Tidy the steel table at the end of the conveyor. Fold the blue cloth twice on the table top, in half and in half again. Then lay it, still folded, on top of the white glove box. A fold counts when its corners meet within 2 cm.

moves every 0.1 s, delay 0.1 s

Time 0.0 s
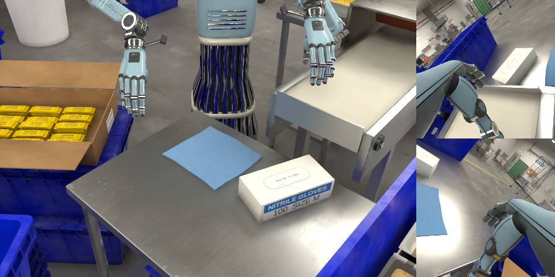C537 R449680534500600500503500400108t516523626i525655627m507655627r489656622l472656603e399619629 L582659543500600500497500600108t516477626i525345627m507345627r489344622l472344603e620661625

hold
Ri499500500m500498500
Ri497500500m499478502r500488503l500497502
Ri494500500m498444491r499453501l502470515
Ri493500500m500428471r500421477l507429508
Rm502441455r501426450l509414472
Ri497500500r501458453l504442448
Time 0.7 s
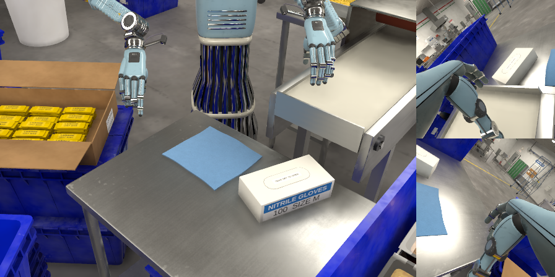C537 R449680534500600500503500400082t516523626i518655627m505587609r488588612l477601617e399619629 L582659543500600500497500600108t516477626i525345627m507345627r489344622l472344603e620661625

Rr501488477l502478458
Rm500498495r501499496l500498480
Rr501499497l501499493
Rr501499497l501501496
Rr500499497l501500498
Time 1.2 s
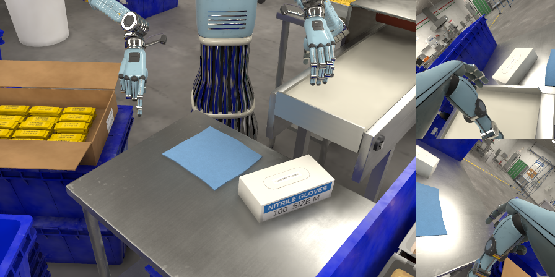C537 R449680533500600500503500400072t516523626i516655627m507569582r490564574l479561565e399619628 L582659543500600500497500600108t516477626i525345627m507345627r489344622l472344603e620661625

Rr500500498l501500499 Le509492502
Le522478504
Le529468506
Le528463506
L500499501e525461506
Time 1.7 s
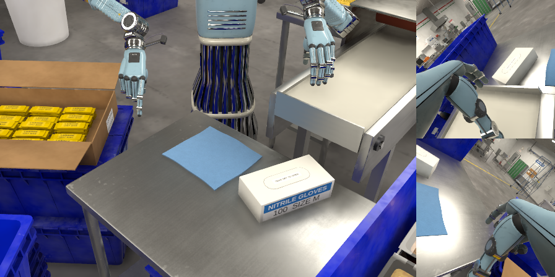C537 R448680533500600500503500400073t516523626i516655627m507569582r490563572l479561563e399619628 L581659543501600500497500600108t516477626i525345627m506345627r489344622l472344603e627652626

R502499501 L501499501
L500500500
hold
hold
R500499501
R506499501500498500500t500507501i500489500
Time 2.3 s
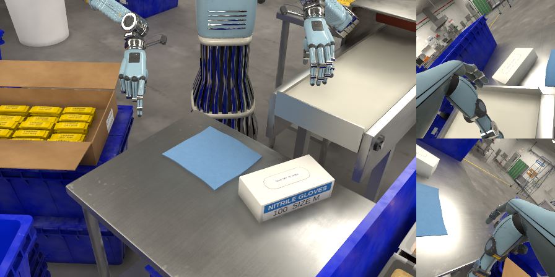C537 R449680533500600500503500400073t516523626i516655627m507569582r490563572l479561563e399620628 L582659543500600500497500600108t516477626i525345627m506345627r489344622l472344603e627652626

R519500501500494500500t500509502i500488500
R529502501500490500500t500511500i500488500
R533502502500488500500t500511500i500488500
R535503502501487500500t500511500i500488500
R536505502501486500500i500488500 L500500501
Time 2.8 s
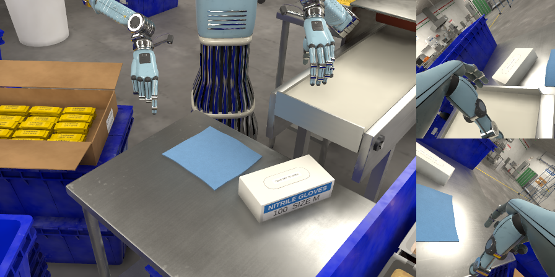C537 R460680534500600500517500401052t516535627i516640627m507569582r490563572l479561563e401623625 L582659543500600500497500600108t516477626i525345627m506345627r489344622l472344603e627652626

R536507501500485500500i500488500
R535509501500484500500t500505498i500488500
R531511502501483500500t500506500i500488500
R527513502501483500500t500511500i500490500
R521514501501483500500t500512500i500495500
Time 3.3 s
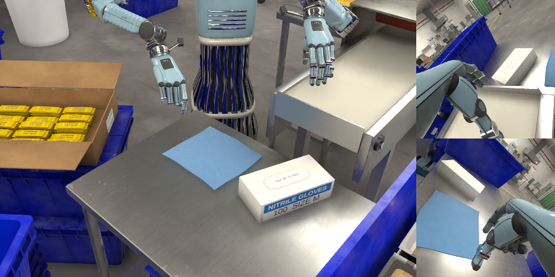C537 R479685534499600502545502411034t516544628i516620627m507569582r490563572l479561563e405628616 L582659543500600500497500600108t516477626i525345627m506345627r489344622l472344603e627652626

R515514501501483500500t500512499i500497500
R509518500500486500500t500512499 L500499500
R504527500500491500500t499500500i500498500r500500499e506505493
R501533500500496499500t499500500i500497500m500498497r500500497l501500498
R499533500t499501500i500499500m500499500r500500499l501500500
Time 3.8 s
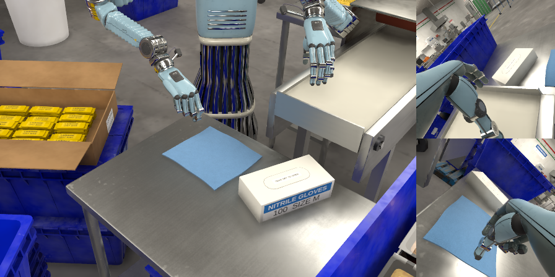C537 R487696535497600503568504426015t517559627i516613627m507570582r491563572l479561563e409629610 L582658543500600500497500600108t516477626i525345627m506345627r489344622l472344603e627652626

R499530501500500500500t499505500i500498500m500499498r500500498l501500499
R500525501m501499496r500500497l501500497
R500517500r500499496
R500508500t499503499i500502500m500499500r500500501l500500502
Rt499503499 L500500501
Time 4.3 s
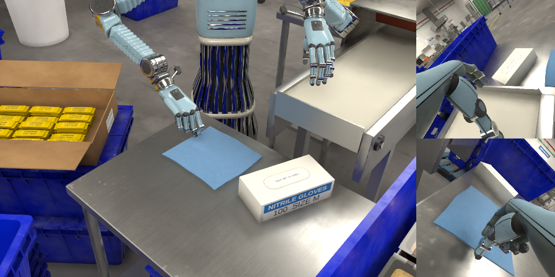C537 R487711535498600503568503427012t517561628i516611627m507569581r491562569l480561559e412637610 L582659543500600500497500600108t516477626i525345627m506345627r489344622l472344603e627652626

R500500501t499503499
Rt499500500i500498500m500499499l501500500
Rt499502500i500501500m501499500l501500500 L494499500500502500500
Ri500501500 L482499501501507500500
L472499502501512500500
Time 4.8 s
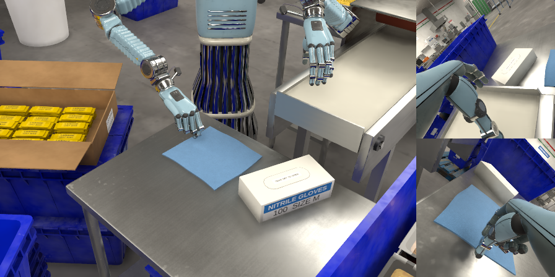C537 R487711535498600502568503427011t517563627i516612627m507569581r491563571l479561562e413638610 L581658543500600500498500600108t516477626i525345627m506345627r489344622l472344603e627652626

L468498502501513500500
L467498503501513500500
L466498503501514500500
L465498502501514501500
L464498502502514501500
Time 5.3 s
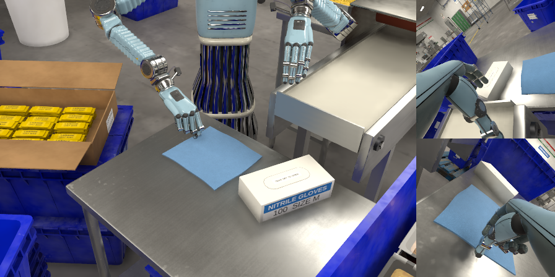C537 R487711535498600502568503427011t517564627i516613627m507569582r491563571l479561562e413638610 L563658545501600502522498597108t516477626i525345627m506345627r489344622l472344603e623652618

L463498503502515501500
L462498503501515501500
Rt499501499m499500500 L461498503501516500500
L460498502501516500500
L459498502502516501500
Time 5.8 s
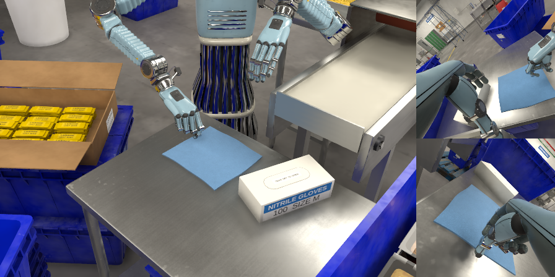C537 R487711535498600502568503427011t517564627i516613627m507569581r491563571l479561562e413638610 L542657546502600505549495587108t516477626i525345627m506345627r489344622l472344603e615651608

L459498503502516501500
Rt500499500 L468498503501513501500
Rt499499500m501499500 L485499502
L497499501
L501500500
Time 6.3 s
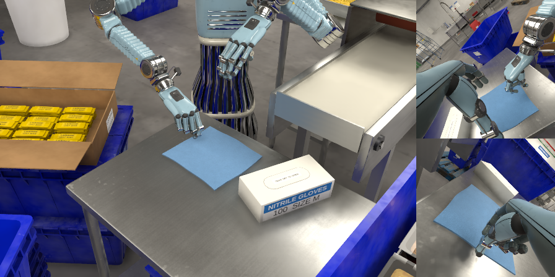C537 R486711535498600502568503427010t517565627i516613627m506570581r491563571l479561562e412638610 L524656548503600507569492572108t516477626i525345627m506345627r489344622l472344603e606649599

hold
hold
Rt500499500
L500499500500501500500e511487499
Le522471497
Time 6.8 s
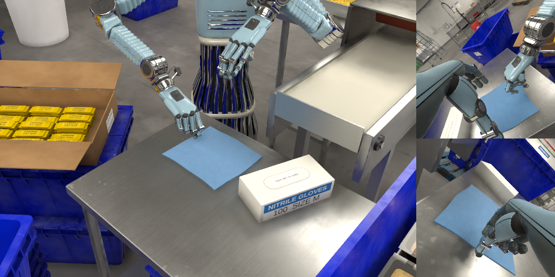C537 R487711535498600502568503427010t517564627i516613627m507569581r491563571l479561562e413638610 L524656548502600507569493572108t516477626i525345627m506345627r489344622l472344603e606650599

Rm499500500 Le525464497
Le523463498
Le519461498
Le516461499
Rt499500500 Le512465500
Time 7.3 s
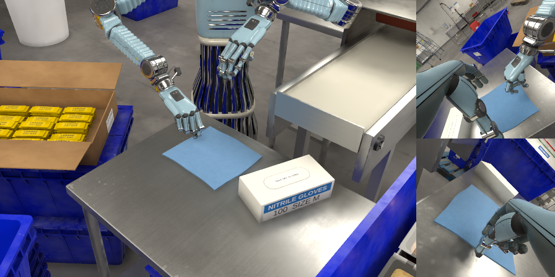C537 R487711535498600502568503427010t517564627i516613627m506569581r491563571l479561562e413638610 L524656547503600507569493572108t516477626i525345627m506345627r489344622l472344603e617631597

Rm501500500
Rt499501500 L501500501e503493501
hold
R500499500
Rt499500500
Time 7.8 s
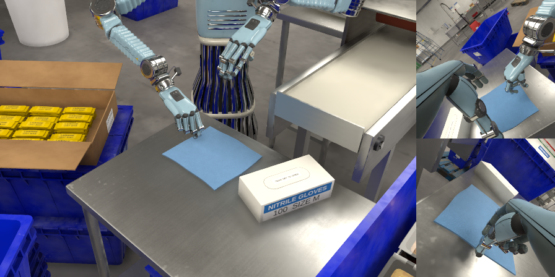C537 R487711535498600503568503427010t517565627i516613627m507569581r491563571l479561562e413638610 L525656548503600507569493572108t516477626i525345627m506345627r489344622l472344603e620621597

R500500500
R499503499
R498504499
R498504499
R498505499
R498505499
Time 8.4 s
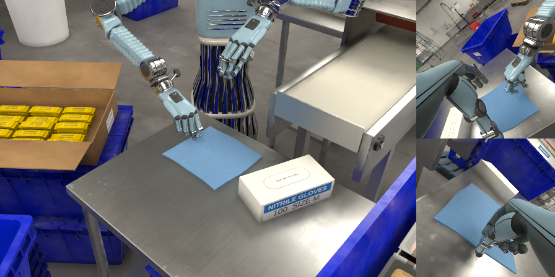C537 R486713534498600503568504427010t517565627i516613627m507569581r491563571l479561562e413638610 L525656548503600507569493572108t516477626i525345627m506345627r489344622l472344603e620621597

R499505499t500500499
R500505500
R500505500
R499506500t499499500
R499507501
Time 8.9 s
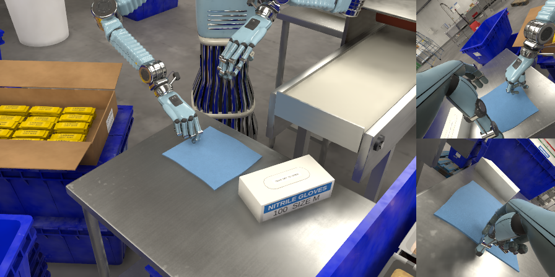C537 R486716534498600502568503427008t517567626i516613627m507570581r491563571l479561562e414639610 L525656548503600507569493572108t516477626i525345627m506345627r489344622l472344603e620621597

R500500500500500500500
R499499501
Ri500501501
hold
hold
Ri500500501
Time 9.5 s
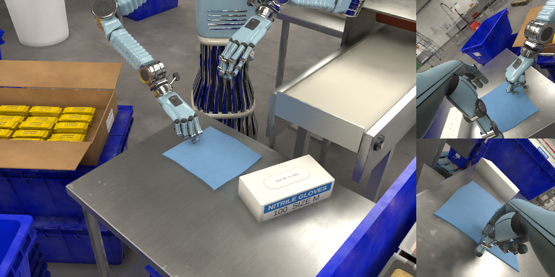C537 R485716534498600502568503427009t517565627i516613627m507570581r491563571l479561562e414639610 L525656548503600507569493572108t516477626i525345627m506345627r489344622l472344603e620621597

hold
R495501505 L495496504
R489502511500500500500 L489492508
R480503519499500499500 L485499506500499500500
R474503525498500497500 L485513501
R471504527497500497500 L489522498
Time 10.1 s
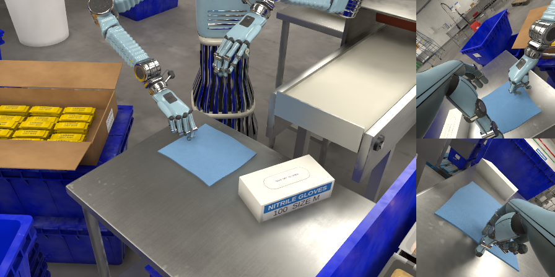C537 R480716539500600500568500427010t517565627i516614628m507570581r491563571l479561562e410637614 L520656550502600507569493572108t516477626i525345627m506345627r489344622l472344603e617621595

R471504528497500497500i500499500 L493524497
R474503527498500497500 L495524498
R477503523498500497500 L496525498
R480504519494500494500i500498500 L497525498
R484506516490500490500 L498524499
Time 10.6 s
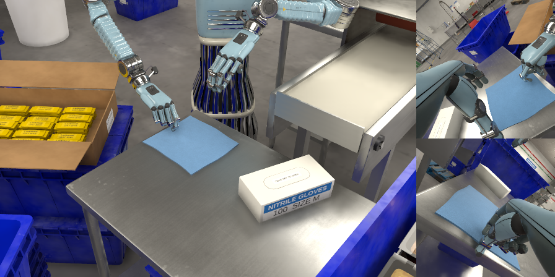C537 R466716552507599492568490427010t517565627i516614628m507570581r491563571l479561562e401628625 L516670548502600508569493572108t516477626i525345627m506345627r489344622l472344603e614630594

R486507514487500488500 L499524499
R487507513487500487500 L499523499
R489507512487500487500 L499522500
R490507511487500487500 L499521500
R492507509487500487500 L500521499
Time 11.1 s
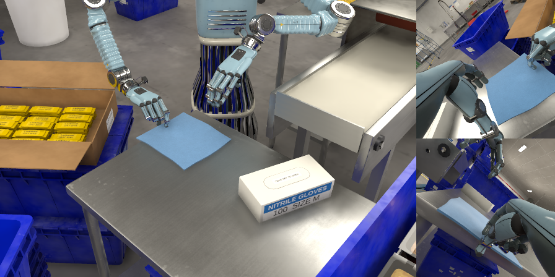C537 R460719557529590468561457434009t517565627i516614628m507570581r491563571l479561562e401632630 L516683548503600508569493572108t516477626i525345627m506345627r489344622l472344603e612638597

R494507506488500488500t499503500i500495499 L500520499
R498504504492500492500t499505501i500495500 L500519500
R501501501i500495500 L499518500
R501499499t499506499i500495500 L500518500
R502498498i501495500 L500517499
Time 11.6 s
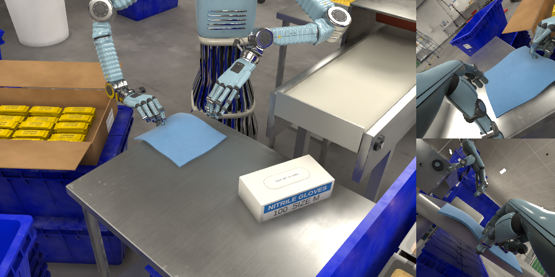C537 R459720559542579455554439442002t517570628i516609627m507569582r491563571l479561562e405644632 L515693548503600508569493572108t516477626i525345627m506345627r489344622l472344603e611644599

R502498498i501495500 L500516500
R502498499i500495500 L500515500
R502497499 L500514500
R502497498i500495500 L500514500e499503502
R502498498t499499502i500499500 L500513500e499503501
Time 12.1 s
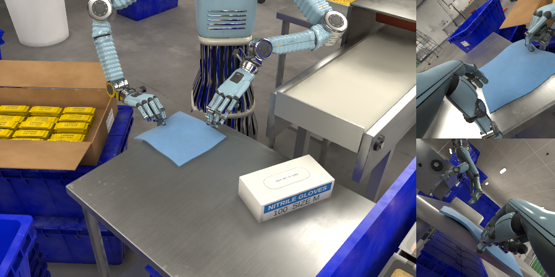C537 R460718558542579456554439442000t517572626i516605627m507569581r491563571l479561562e404643631 L515702547502600508569493572108t516477626i525345627m506345627r489344622l472344603e610649601

R502498499t499503501i501494499m500499499r500500499l501500499 L501512500e499505502
R501497499t499508499i502487497m500499496r500500496l501500497 L500511501e498506503
Rt499513495i503478494m501499496 L500510500
Rt499513495i503482496m501499496r499500496l501500497 L501507500
R500500500t499510496i503486497m501499496r499500496l501500497
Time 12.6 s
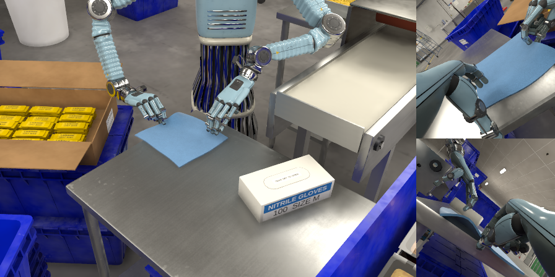C537 R460717557542579455554439442000t518578627i517600626m507566582r491562568l480561559e404642631 L515709547503600507568493572108t516477626i525345627m506345627r489344622l472344603e609651602

Rt498509496i502487497m501499496l501500497
Rt499514494i503481495r500500496l500500497
Rt499515494i503480494r500500496l500500497
Rm501499495l500500497
Rr499500497l500500497
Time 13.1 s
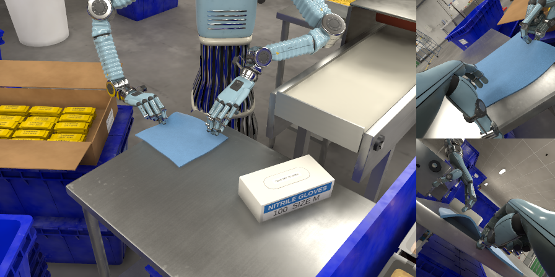C537 R460717557542579455554438442000t519578626i518599627m507565582r491562563l479562555e404642631 L515709547502600507569493572108t516477626i525345627m506345627r489344622l472344603e609651602

Rr499501497l500501497
hold
Rr500502498
hold
Rr500502499l501500499e500504506
Rr499502499e500509513
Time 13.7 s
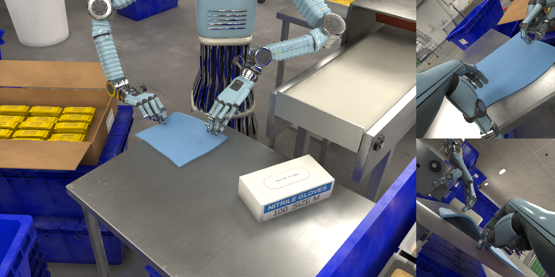C537 R460717557542579455554438442000t519578627i518599627m507565582r491563559l478563551e404642631 L515709547502600507569493572108t516477626i525345627m506345627r489344622l472344603e609651602

Re500510515
R501502501e500510515
Re501510515 L500500500
R500501501501500501500 L502501497
R499499501501500502500e498498505 L505504493
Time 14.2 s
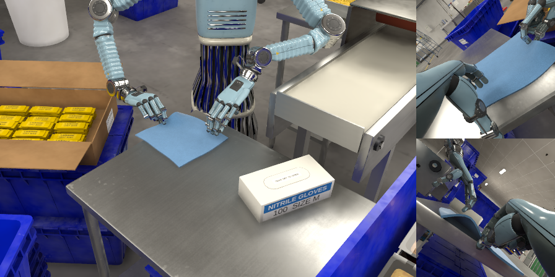C537 R460717557542579455554439442000t519577627i518599627m507565582r490565558l478563551e404647639 L515709547502600507569493572108t516477626i525345627m506345627r489344622l472344603e609651602

R499496499503500503500e495492504 L507508492
R500492499506500505500 L507511493
R502490500507502506500 L504511496
R503491499506505506500 L501511499
R503493498506507506500 L501508500
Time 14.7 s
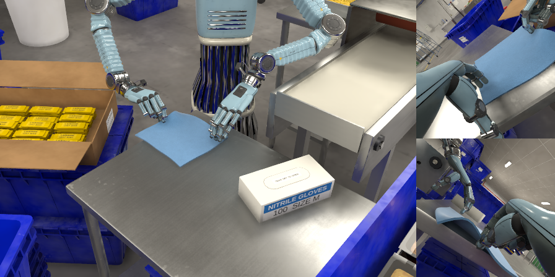C537 R460714557536585461557447437000t519578627i518598627m507565582r490565558l478563551e401641641 L518713544502600508569493572108t516477626i525345627m506345627r489344622l472344603e609652603

R503494498506507505500
R504494497506507505500
R505493496507508505500
R506493496507508505500
R508492496507507505500
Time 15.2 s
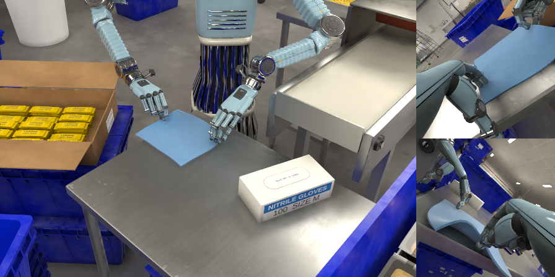C537 R462710555522592468552461424000t518578627i518597627m506565582r490565558l478563551e400640649 L518715544502600507569494572108t516477626i525345627m506345627r489344622l472344603e608653603

R507492495507506505500
R503492495508507505500
R503493493508508505500 Lm500500501
R505493493508509504500
R509490489510506505500
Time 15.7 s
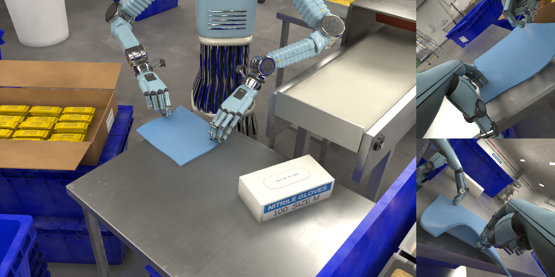C537 R464706553510598480544478413000t518578627i518597626m506565582r490565558l478563551e415664664 L518715544502600507569494572108t516477626i525345627m507345627r489344622l472344603e608653603

R513487485513503507500
R516486481516501508500 L500500500
R518486480517500507500 L501496499
R520487477517500507500 L507492495
R523490475517500508500 L514489491
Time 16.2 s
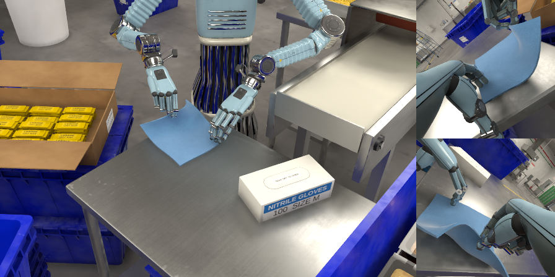C537 R471700546498600506539506408000t518577627i519596626m506565582r490565558l478563551e421669641 L518714543502600507569493573108t516477626i525345627m506345628r489344622l472344603e609652603

R526495472516500508500 L519486490
R527501471516500507500 L520483493
R527509471515500507500i502484496 L519481499
R527515472513500506500 L517481505
R523516478509497505500 L511483510500500499500
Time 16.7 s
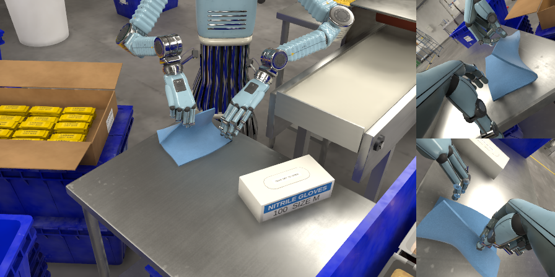C537 R484699532485592537536540416000t518577627i518596625m506565582r490565558l478563551e436661606 L527706540502600507569493573108t516477626i525345627m506345628r489344622l472344603e616644603

R516514486504492503500 L501486514500499497500
R510512491501489501500 L495488516500497495500
R509512492500488500500 L492490516500497494500
R509511492500489500500 L492492516500497494500
R508510493499489500500 L492493516500496493500
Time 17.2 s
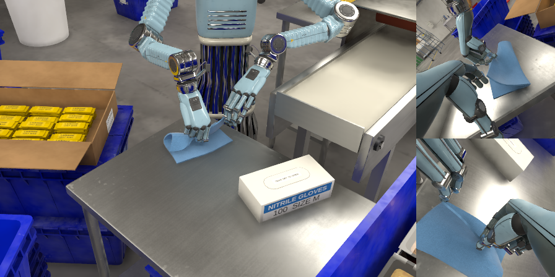C537 R493707524473586543545551427000t519577627i518596626m507565582r490565558l478563551e448656594 L529698547508599507565489575108t516477626i525345627m506345628r489344622l472344603e619642604

R507509495499489500500 L489493516500496492500
R505509496500489500500m501499497 L487495516500496492500
R504506497499492499500t498512495i502489497r500500501l501499501 L485497514500496492500
Rt497500499i500502500m501501499r500500504l501500502 L484500511500496493500e475504484
R500500500499499499500t497490501i499517502m500503498r500499510l502497507 L484503508499498495500
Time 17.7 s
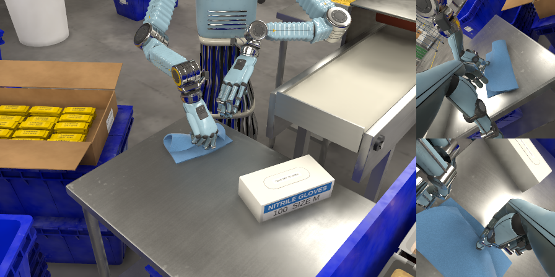C537 R496712521466586537559551437000t519577627i518596626m507564582r490565558l478563551e453655591 L524695556522597507557481580108t516477626i525345627m506345628r489344622l472344603e610645599

R500500500498500498500t497486501i498521502m500505499r500499511l501499506 L485508505
R501500500496500497500t497485501i499519500 L487510503500500499500
R500498500495500496500t498492500i499508499r500499504l500500502 L489511503
R500495499494500494500t499494500i500501500r500500503l501500502 L489511502
R501493499493500493500t500501499l501500502 L491511501
